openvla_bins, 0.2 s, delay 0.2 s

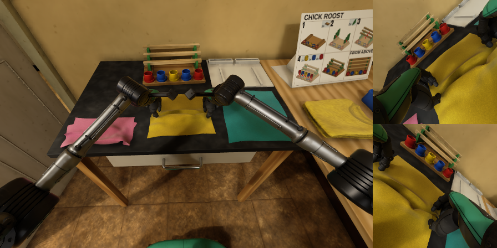R 84 -47 649, -3 63 77, -9 -77 63, 27, tips 15 29 123, 21 64 124, 4 78 125, -13 66 122, -28 68 109. L -116 -45 646, 2 63 78, -5 78 -63, 25, tips 16 -34 122, 21 -67 124, 5 -81 125, -13 -70 122, -27 -72 109. Base. Head -3 42. Camera 1280, 1 -64 -76

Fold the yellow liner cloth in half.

128 128 128 128 128 128 62 128 134 127 128 125 128 128 127 128 128 128 128 128 128 128 128 128 128 128 128 128 64 129 122 126 128 130 128 128 130 128 128 128 128 128 128 128 128 128 128 128 128
